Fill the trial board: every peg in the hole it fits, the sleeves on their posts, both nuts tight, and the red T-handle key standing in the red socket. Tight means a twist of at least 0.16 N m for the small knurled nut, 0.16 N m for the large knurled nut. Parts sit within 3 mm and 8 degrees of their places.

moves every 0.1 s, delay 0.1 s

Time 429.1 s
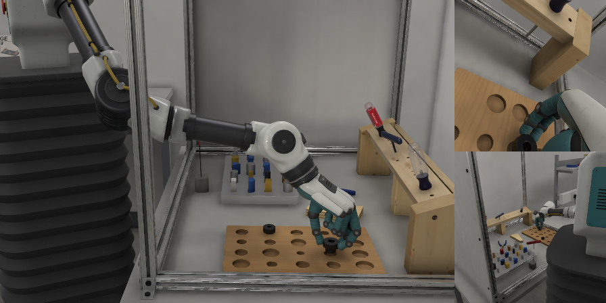C519 R548619476500600500595500470025t515525624i524565626m507566625r490542556l478542551e446554495

R499485501
R499487501
R499492501
R499496501
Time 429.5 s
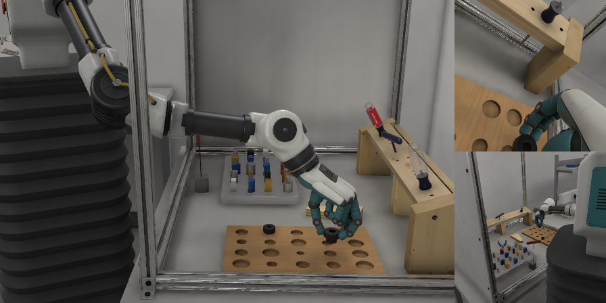C519 R548615476500600500595500470025t515525624i524565626m507566625r490542556l478542551e445553493

hold
hold
R499490501
R499483502500499500500
R498483506500495500500
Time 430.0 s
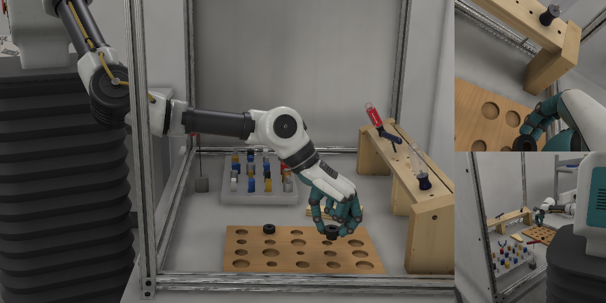C519 R548612476500600500596500471025t515525624i524565626m507566625r490542556l478542551e444552491

R497488512500490500500
R496492517500486500500
R495495521500483500500
R495497523500482500500
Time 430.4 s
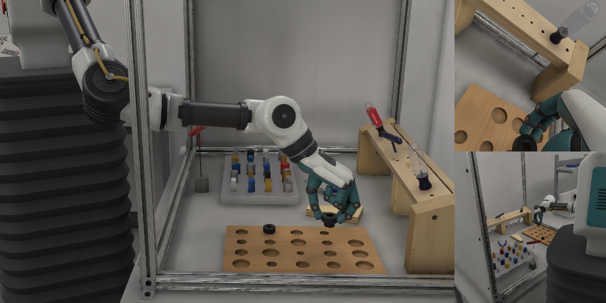C519 R547609483500600500599500489025t515525624i524565626m507566625r490542556l478542551e442550488

R495497522500482500500
R495496522500481500500
R495497522501481500500
R495497523501482500500
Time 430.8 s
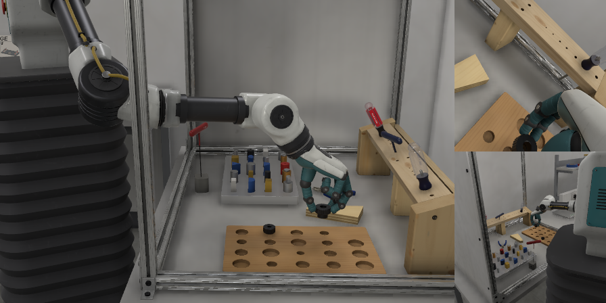C519 R545609492500600500599500516025t515525624i524565626m507566625r490542556l478542551e442549486

R495497523500482500500
R495497522500482500500
R495497522501482500500
R495497522501482500500
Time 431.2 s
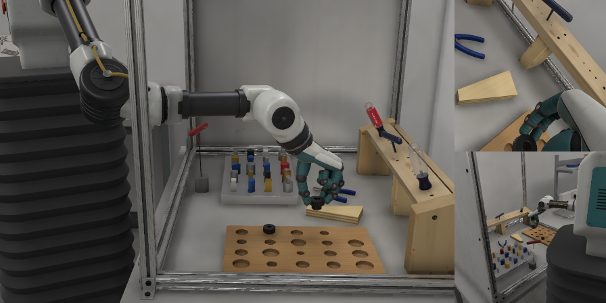C519 R544608501500600500591500541025t515525624i524565626m507566625r490542556l478542551e442549487

R495496523500482499500
R495497523500482500500
R495497522500482500500
R496496522500481500500
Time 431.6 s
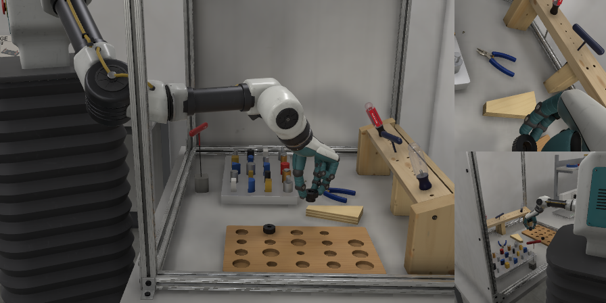C519 R542608510501600500577499564025t515525624i524565626m507566625r490542556l478542551e445550489

R495497522500481500500
R495497522500482500500
R495496522500482500500
R495497523501482500500
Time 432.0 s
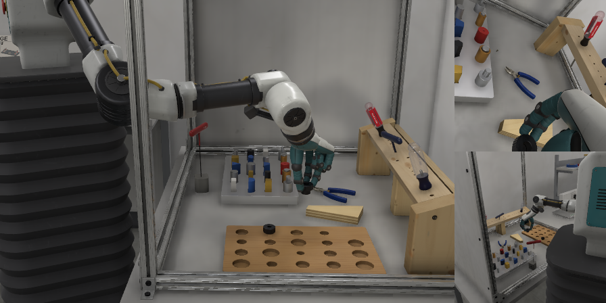C519 R540607519501600500557499582025t515525624i524565626m507566625r490542556l478542551e449552494

R495497522500482500500
R495498522500482500500
R496497522500482500500
R495497522500482500500
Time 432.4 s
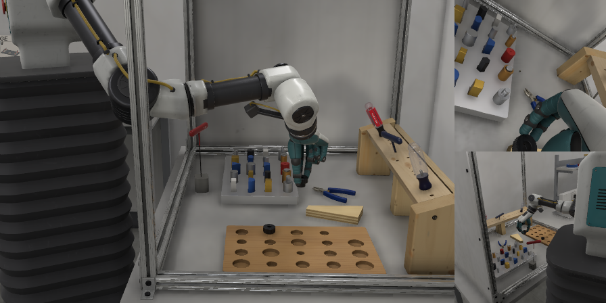C519 R539607528501600501533499594025t515525624i524565626m507566625r490542556l478542551e454554502

R495497522500482500500
R495497522500482500500
R495496522500482500500
R495496522500482500500
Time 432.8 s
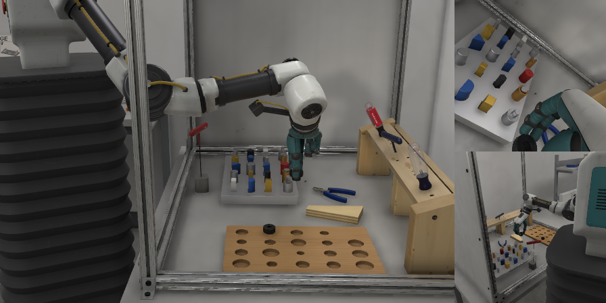C519 R537607537501600501507499600025t515525624i524565626m507566625r490542556l478542551e459555511

R495497522500482500500
R495497522500482500500
R495497521500483500500
R496497517499486500500
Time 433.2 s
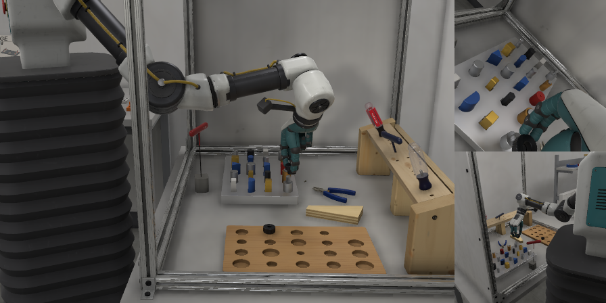C519 R536606546501600502481498598025t515525624i524565626m507566625r490542556l478542551e465554521

R496498514499489500500
R497502509500493500500
R497506504500497500500
R498504501500499500500
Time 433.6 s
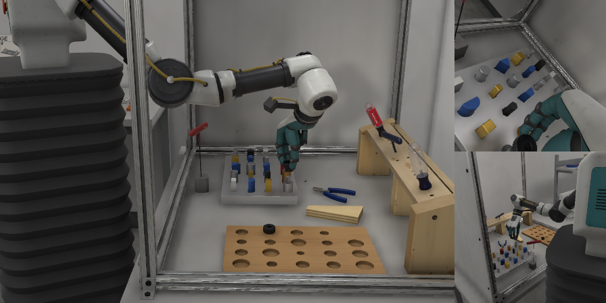C519 R535608550500600501470499595025t515525624i524565626m507566625r490542556l478542551e467553526

hold
hold
hold
R499500500
R499502500
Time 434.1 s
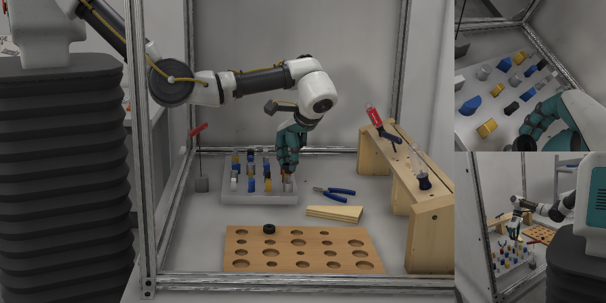C519 R535609550500600501469499595025t515525624i524565626m507566625r490542556l478542551e467553527

R499503501
R499502501500500500500
R498501501
R498501501
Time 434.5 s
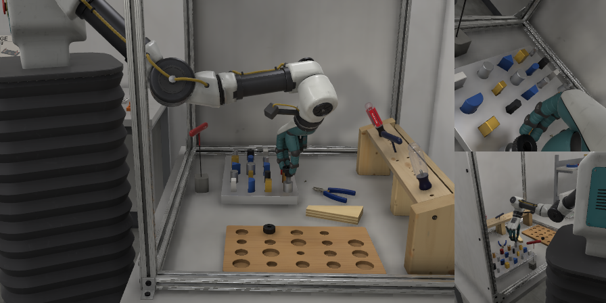C519 R535610550500600501469499595025t515525624i524565626m507566625r490542556l478542551e468553527

R498501501
R498500501
R499499500
hold
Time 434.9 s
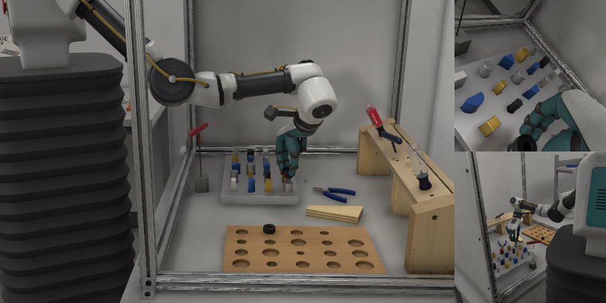C519 R535611550500600501469499595025t515525624i524565626m507566625r490542556l478542551e468553528

hold
hold
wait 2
R498498500t501511498i499493498m499495499r500501500
hold
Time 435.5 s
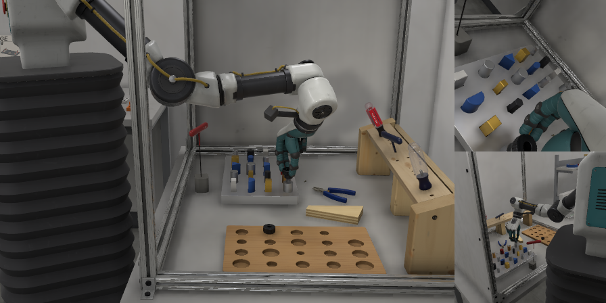C519 R535611550500600501469499595025t515525624i524565626m507566625r490542556l478542551e468553528

hold
hold
R498499500
R498500501
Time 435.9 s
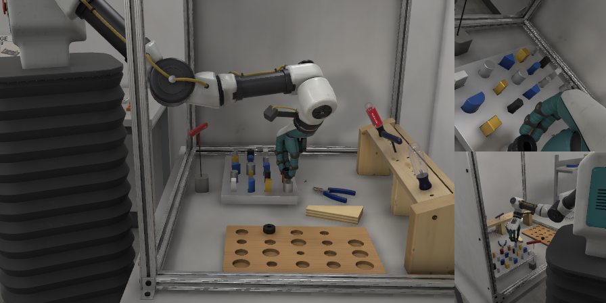C519 R535611550500600501469499595025t515525624i524565626m506566626r490543556l478542551e468553528

R498501501
hold
R499500500501500500500
hold
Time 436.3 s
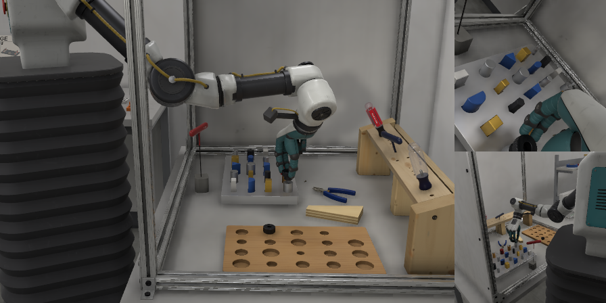C519 R535613550500600502469499595025t515525624i524565626m506566626r490543556l478542551e468553528

R498499500
hold
hold
R499500501
R498501500
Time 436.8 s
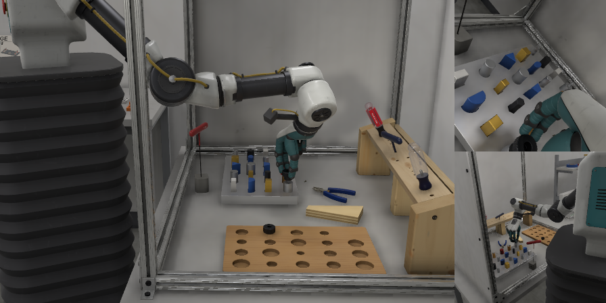C519 R535613550500600502469498595025t515525624i524565626m506566626r490543556l478542551e468553528

R498502500
R498503500
hold
hold
R499502500500504500500
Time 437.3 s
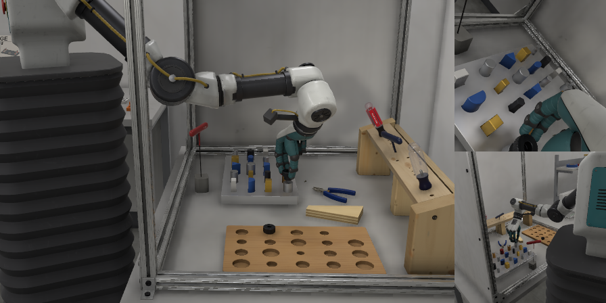C519 R535613550500600502469498595025t515525624i524564625m506566626r490543556l478542551e468553528

R499501500500508500500
R498501500500513500500
R498501500500516500500
R499501500500518500500
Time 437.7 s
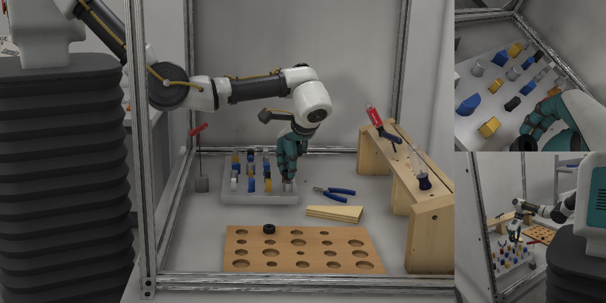C519 R535613550501600502485498599025t515525624i524564625m506566626r490543556l478542551e463556524

R499501501500519500500
R498501501500519500500
R499501500500519500500
R499501500500518500500
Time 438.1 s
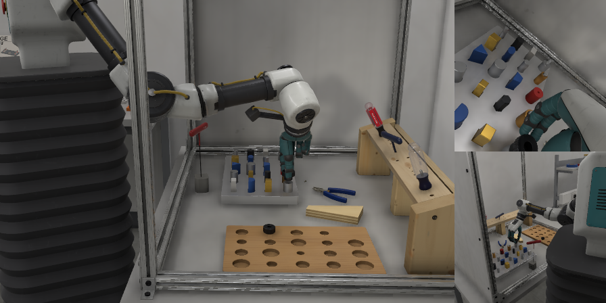C519 R535613551501600502512498599025t514525624i524564625m506566626r490543556l478542551e456560519

R499501501500518500500
R499501500500518500500
R499501500500518500500
R498501500499518500500
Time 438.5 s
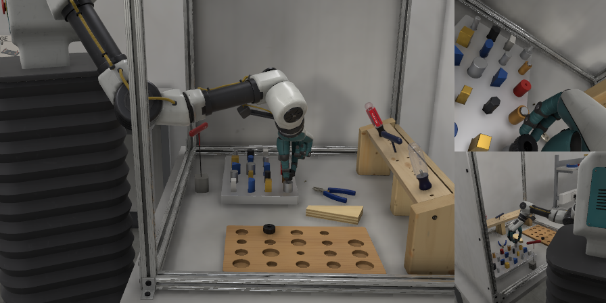C519 R535613551501600502537498593025t515526624i524564625m506566626r490543556l478542551e449563516

R498501501499519500500
R499501501500519500500
R499501500500518500500
R499501500500518500500
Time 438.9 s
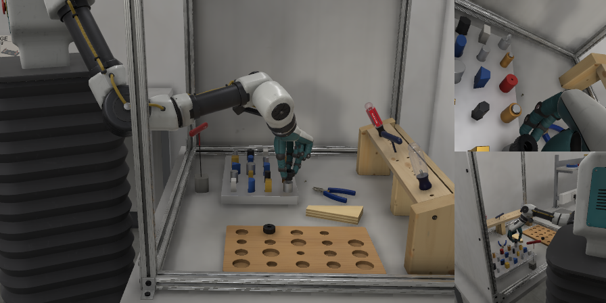C519 R535613551502600502560498580025t514526624i524564625m506566626r490543556l478542551e443566516

R499501500500519500500
R499501500499519500500
R499501500499518500500
R498501500500518500500
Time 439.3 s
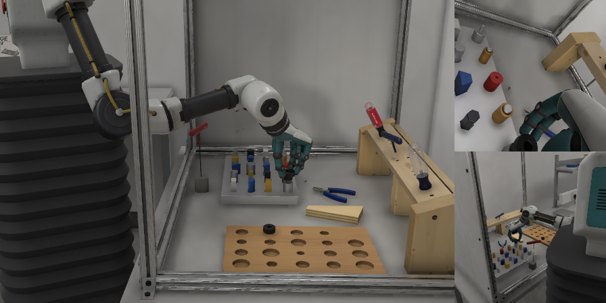C519 R535613551502600501579498562025t515526624i524565625m506566626r490543556l478542551e438569518

R498501500500518500500
R498501500499518500500
R498501500499518500500
R498501500499515500500
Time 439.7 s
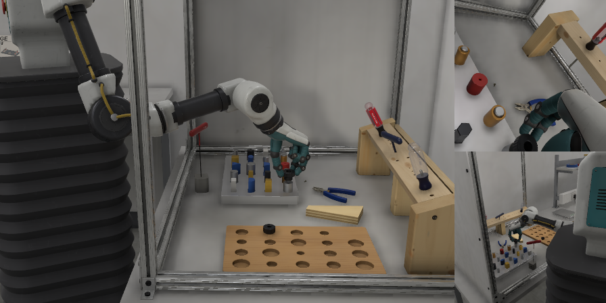C519 R535613551503600500592498540025t515526624i524565626m506566626r490543556l478542551e435572524

R498501500500511500500
R498501500500506500500
Rt503510498i498492498m501494497
hold
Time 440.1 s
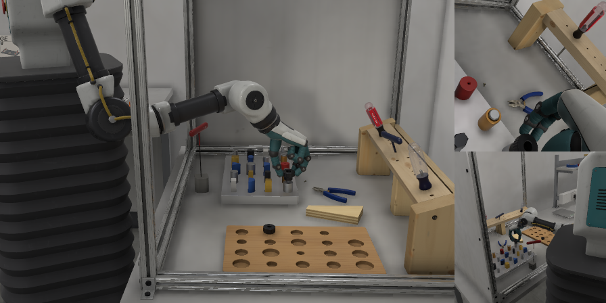C519 R535613551503600500595497530025t515526624i524565626m506566626r490543556l478542551e433573526

hold
Rt501505499i500496499m500497499
R499500501t499500500i501500500m499500501
R501499501t499498500i500502500m499502501
R504498502t500496500i500504500m499504500
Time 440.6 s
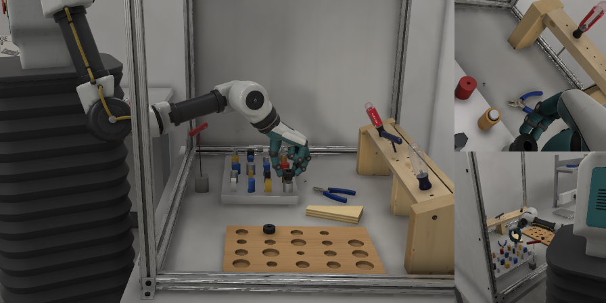C519 R535613551503600500595497530027t515525624i525566626m506567626r490543556l478542551e434573526

R506497503t500490500i500512500m500511500r500499502l500499501
R506497504t500482499i500518499m500516499r500497503l501497503
Rt500483499i499515500r500498506l500499504
Rt500491499r500499504l500499503
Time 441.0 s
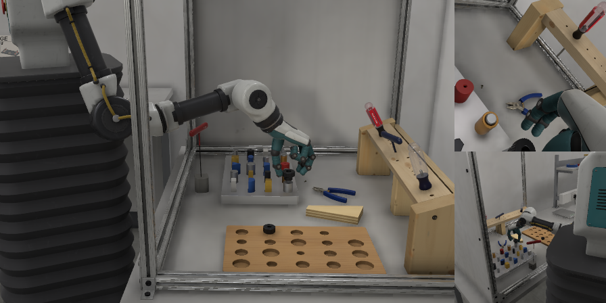C519 R537613552502600500595498530054t515511624i524580625m506580626r490541558l478540553e436573528

Rt501500500i500502500r500500503l500501504
Rt500504501r500500502l501499504
R500498501t500504501r500500502l501499504
R503499501r500500502
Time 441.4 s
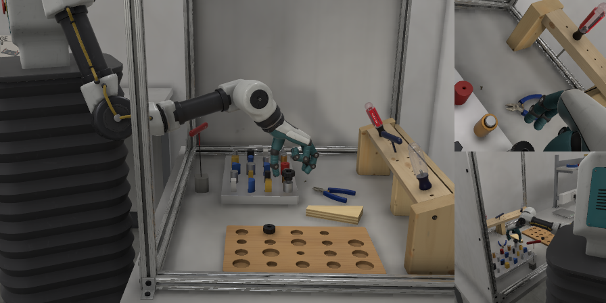C519 R538613552503600500595498530062t515508624i524584625m506584625r490540563l479540558e436573528

R506499503t500501500m501500500r500500502
R505498507r500500502
R503498510r500500502
R503498512t501503500
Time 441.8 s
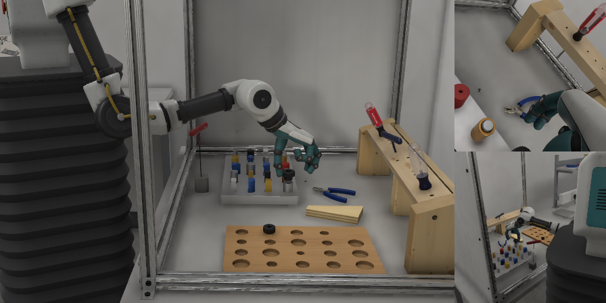C519 R539613553502600500595498530063t514506624i524584625m507584625r490540565l479539559e438572530

R503498511
R505499510t501506500
R507499509t500507500
R508498507
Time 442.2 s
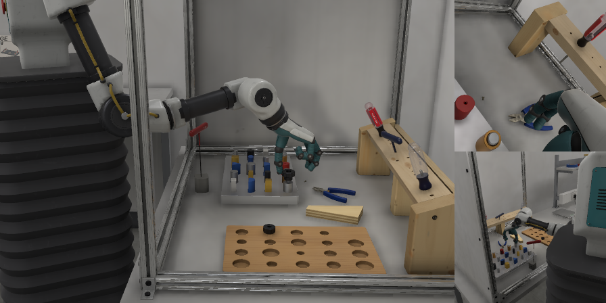C519 R541613557502600500595498530062t516507624i524584625m507584625r490540566l479539559e440572535

R508499505t499505500
R509499503
R509499501t498501500
R509498499t499498500
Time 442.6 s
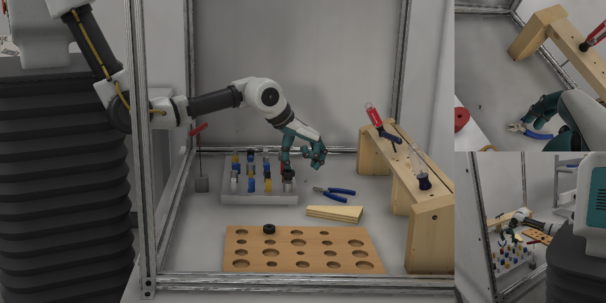C519 R545613559502600500595498530057t516512624i524584625m507584625r490540566l479539559e444570537

R508498498t500497500
R508498496t500497500
R507498495
R505499493
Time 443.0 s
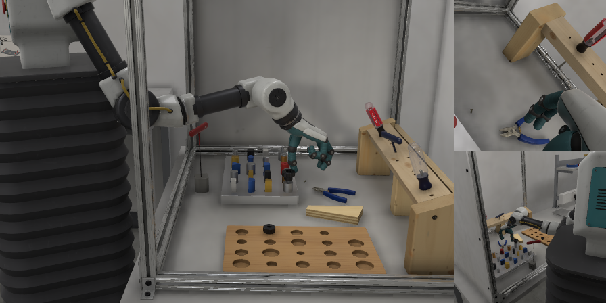C519 R549613558502600500595498530060t515510624i524584625m507584625r490540566l479539559e447569537

R504499492
R502498491
R500498491
R498498490
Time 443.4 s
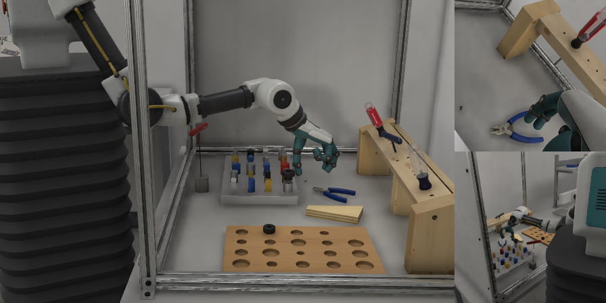C519 R551613554502600500595498530060t515509624i524584625m507584625r490540566l479539559e448568534

R496498491
R493499492
R492499493
R491498494
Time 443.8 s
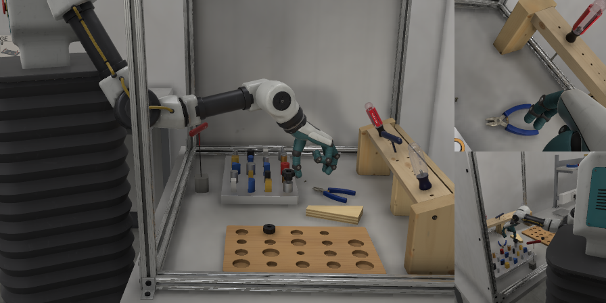C519 R550613550503600500595498530060t515510624i524584625m507584625r490540566l479539559e446569530

R490498496
R489498498
R489498500
R488499501
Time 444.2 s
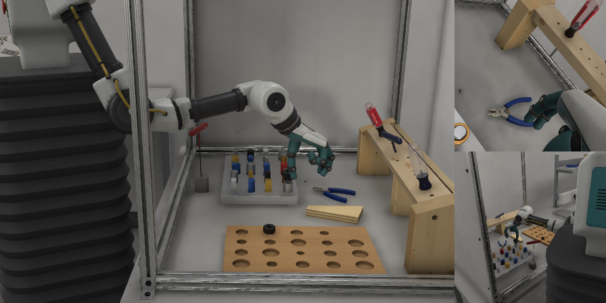C519 R546613548503600500595497530059t514510624i524584625m507584625r490540566l479539559e443570527

R489499503t502499500
R490499506t503499500
R491498508t504499500
R492498509
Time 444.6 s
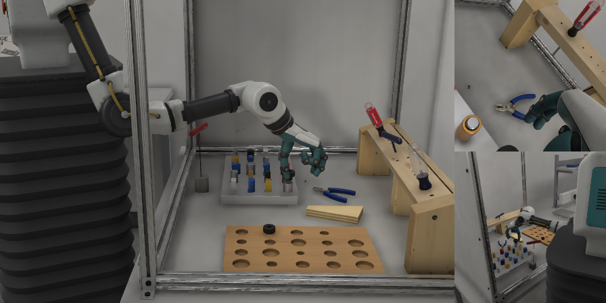C519 R542613549503600500595498530061t512508624i524584625m507584625r490540566l479539559e439571527

R494498510t505501500
R498499507t504503500
hold
R500498502t502504501
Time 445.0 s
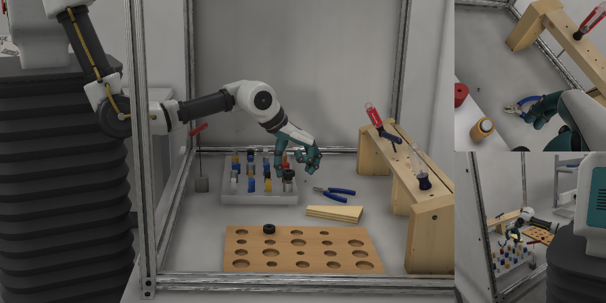C519 R540613552503600500595498530063t516506624i524584625m507584625r490540566l479539559e438572529

Rt502505501
Rt502506501
R500497503t502506500
R501496504t501507500
R501496506
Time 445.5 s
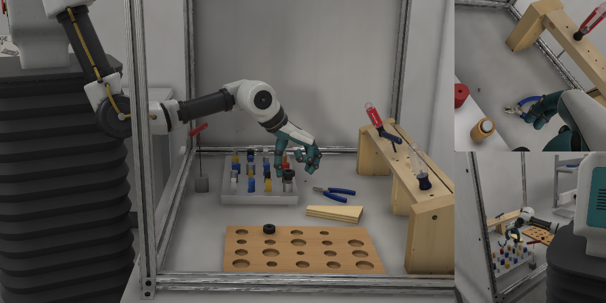C519 R540613552502600500595498530063t516507625i524584625m507584625r490540566l479539559e438572529

R502497509t501508500
R503497511
R504497510t501509500
R505498509t500510499
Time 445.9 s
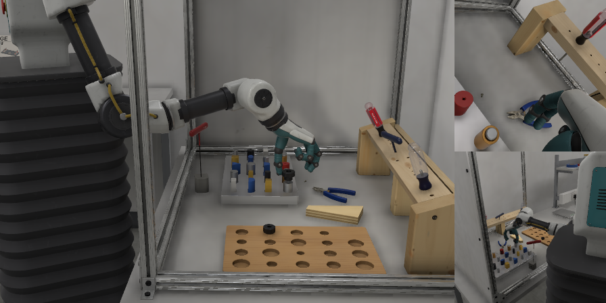C519 R540613556502600500595498530062t517507625i524584625m507584625r490540566l479539559e439572533

R507498508
R508498507t498507499
R508499505t498499500
R508498504t498495501
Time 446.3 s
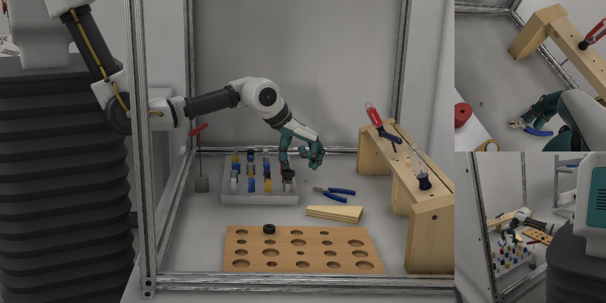C519 R544613559502600500595498530054t516516624i524584625m507584625r490540566l479539559e442571536

R508498502t499494501
R508498500
R509499498
R508499497t499499500
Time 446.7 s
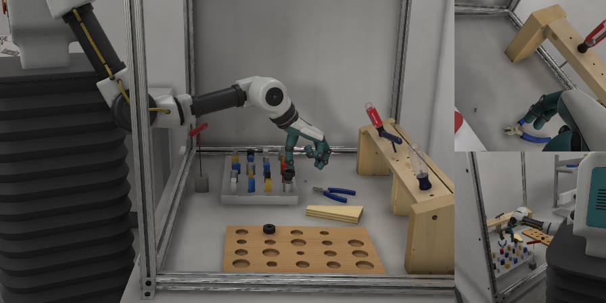C519 R548613558502600500595498530059t515510625i524584625m507584625r490540566l479539559e445570537

R507498495
R505498493
R503498492
R501498492
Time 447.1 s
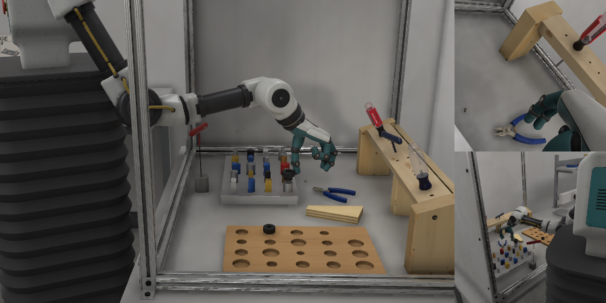C519 R550613556502600500595498530060t515509625i524584625m507584625r490540566l479539559e448568535

R500498492
R498499492
R497498492
R495498492
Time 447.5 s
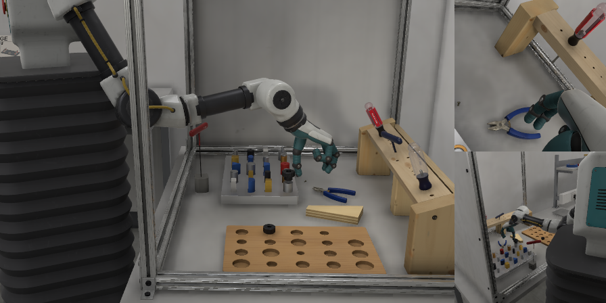C519 R550613552503600500595498530060t515510625i524584625m507584625r490540566l479539559e447568532

R493499493
R491499494
R490498496
R489499498t501497499
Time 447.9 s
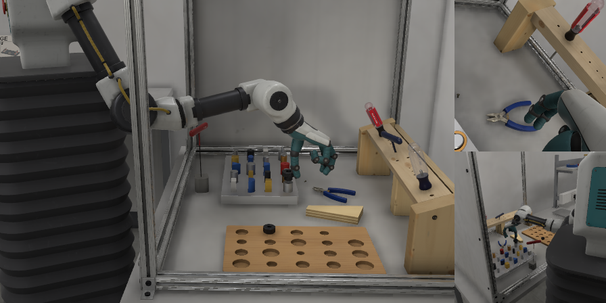C519 R548613549503600500595498530058t514511625i524584625m507584625r490540566l479539559e445569529

R489498500t502497499
R489499501
R489499503t504494500
R489498506t505495500
